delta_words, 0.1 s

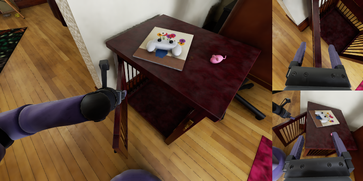R 282 63 85, -55 33 77, 66 -40 64, 68. L -77 350 240, 7 71 70, 100 -1 -9, 55. Camera 907, 0 82 58, 100 0 0

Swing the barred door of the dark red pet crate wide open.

R right 0 tipaway 0 L right 5 down 28 away 2 tipnear 2 ccw 2 tipleft 1 close 11
